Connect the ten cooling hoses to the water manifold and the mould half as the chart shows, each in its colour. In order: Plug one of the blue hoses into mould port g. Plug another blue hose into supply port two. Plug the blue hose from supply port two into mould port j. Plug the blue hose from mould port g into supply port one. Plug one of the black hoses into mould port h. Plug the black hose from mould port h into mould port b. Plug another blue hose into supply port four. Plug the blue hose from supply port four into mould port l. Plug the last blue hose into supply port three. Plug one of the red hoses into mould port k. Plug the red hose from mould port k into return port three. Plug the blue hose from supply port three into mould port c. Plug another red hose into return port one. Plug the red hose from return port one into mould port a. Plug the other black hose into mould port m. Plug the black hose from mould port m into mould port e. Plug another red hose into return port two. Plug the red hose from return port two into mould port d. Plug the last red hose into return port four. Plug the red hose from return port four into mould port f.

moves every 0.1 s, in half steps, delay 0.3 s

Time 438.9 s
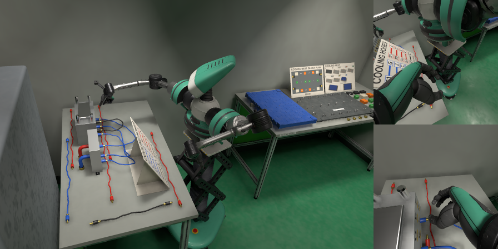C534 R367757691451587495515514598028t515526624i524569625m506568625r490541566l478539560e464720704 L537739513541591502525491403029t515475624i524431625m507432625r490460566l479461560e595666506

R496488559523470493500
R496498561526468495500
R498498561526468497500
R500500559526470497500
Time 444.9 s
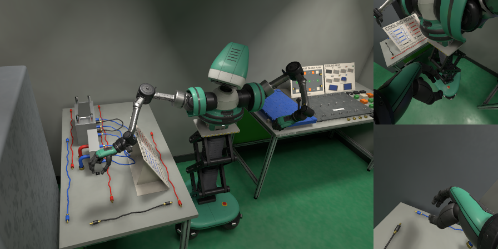C534 R410748500472586458412459476028t515526624i524569625m506568625r490541566l478539560e456696608 L665739606509591540600491498029t515475624i524431625m507432625r490460566l479461560e687666660

B500461500
B500454500
B500451500
B500451501
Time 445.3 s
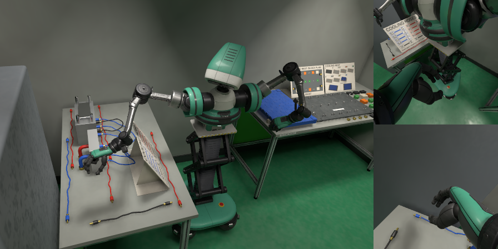C534 R400747497471586458412459476028t515526624i524569625m506568625r490541566l478539560e446696605 L655739603509591540600491498029t515475624i524431625m507432625r490460566l479461560e677666657

B500454500
B500459500
B500468500
B500479500
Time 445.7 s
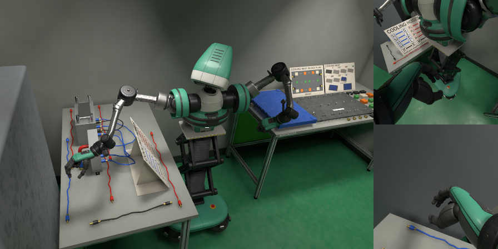C534 R380748491472586458412459476028t515526624i524569625m506568625r490541566l478539560e427696599 L635739596509591540600491498029t515475624i524431625m507432625r490460566l479461560e657666651

B500490500
hold
hold
hold
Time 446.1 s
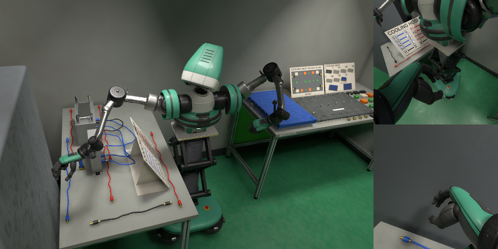C534 R370749488472587458412460476028t515526624i524569625m506568625r490541566l478539560e417696596 L625739593510591540600490498029t515475624i524431625m507432625r490460566l479461560e648666648

hold
hold
hold
hold
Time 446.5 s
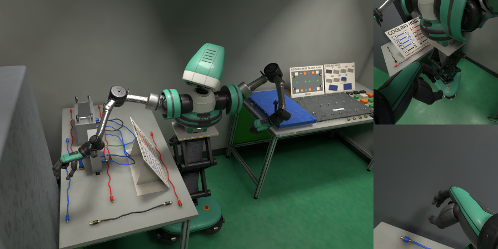C534 R372748488472586458412459476028t515526624i524569625m506568625r490541566l478539560e418696596 L627739594509591540600491498029t515475624i524431625m507432625r490460566l479461560e648666648

hold
hold
hold
R501528497
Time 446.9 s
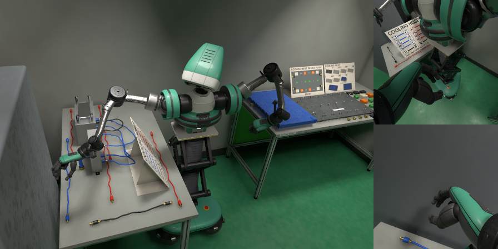C534 R371748488472586458412459476028t515526624i524569625m506568625r490541566l478539560e417696596 L627739594509591540600491498029t515475624i524431625m507432625r490460566l479461560e648666648

R502556495
R506586493500498500500
R508598492
R511608491500498500500
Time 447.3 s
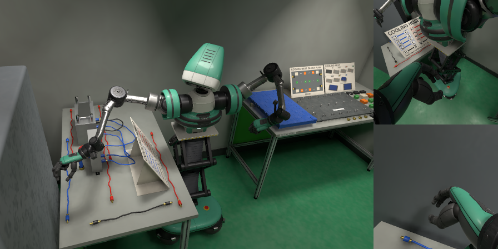C534 R372753487472586458412459476028t515526624i524569625m506568625r490541566l478539560e417698595 L627739594509591540600491498029t515475624i524431625m507432625r490460566l479461560e648666648

R509610492
R509610492500498500500
R508606492
R508588492
